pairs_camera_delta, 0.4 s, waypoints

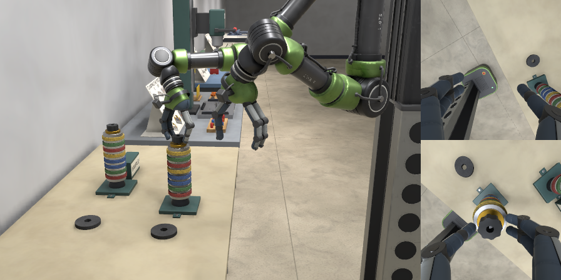R -101 -12 1385, 0 96 29, -73 -19 66, 50, tips 0 -34 146, 12 33 146, -12 33 146. L 66 -5 1043, 1 95 30, -79 -18 59, 90, tips 0 54 145, 12 -53 146, -12 -53 147. Base. Camera 631, -1 -96 -29

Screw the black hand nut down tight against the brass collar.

R: position x=+1 y=-1 z=-1 rotation rx=-0.2 ry=-8.9 rz=-3.3 grip=+1 thumb thumb_x=+0 thumb_y=+0 thumb_z=+0 index index_x=+0 index_y=+0 index_z=+0 middle middle_x=+0 middle_y=+0 middle_z=+0 | L: position x=+1 y=-1 z=+0 grip=-1 thumb thumb_x=+0 thumb_y=+0 thumb_z=+0 index index_x=+0 index_y=+0 index_z=+0 middle middle_x=+0 middle_y=+0 middle_z=+0 | base forward=+1 left=+0 turn_left=+0.0
